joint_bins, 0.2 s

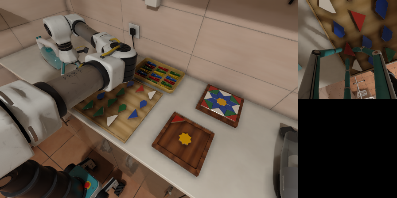R joints 77 1 -87 79 -103 90 43, 443 179 42, 0 0 -100, -82 -58 0, 41, tips 0 -27 200, 23 14 200, -23 13 200. Torso joints 439. Base. Camera 144 -430 598, 56 31 -76, 54 -84 5

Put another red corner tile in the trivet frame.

126 128 127 127 126 126 127 60 128 128 128 128 128 128 128 128 128 128 128 128 128
